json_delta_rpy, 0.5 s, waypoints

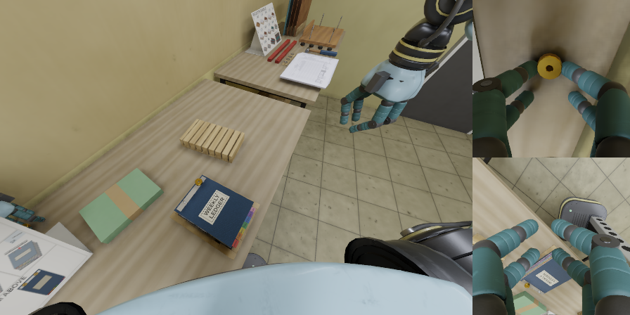R 358 -348 316, 0 0 -100, -99 -17 0, 12, tips 18 -21 131, 19 8 131, -19 8 131, -19 -21 131. L 388 648 17, 0 0 -100, 54 84 0, 21, tips 19 17 132, 19 -20 133, -19 -28 131, -19 28 131. Base. Camera 125 -12 569, 58 -11 -80, -18 -98 0

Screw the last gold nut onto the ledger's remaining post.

{"right": {"position": {"x": -0.1, "y": 0.1, "z": 0.1}, "index": {"index_x": 0.0, "index_y": -0.1, "index_z": 0.0}, "middle": {"middle_x": 0.0, "middle_y": -0.1, "middle_z": 0.0}, "ring": {"ring_x": 0.0, "ring_y": 0.0, "ring_z": -0.1}}, "left": {"position": {"x": -0.6, "y": -0.1, "z": 16.7}, "grip": 0.05, "thumb": {"thumb_x": -0.2, "thumb_y": -7.9, "thumb_z": -2.4}, "index": {"index_x": 0.0, "index_y": 9.8, "index_z": -2.4}, "middle": {"middle_x": 0.0, "middle_y": -0.1, "middle_z": -0.2}, "ring": {"ring_x": 0.0, "ring_y": 0.1, "ring_z": -0.2}}, "base": {"forward": 0.0, "left": -0.2, "turn_left": 0.0}}
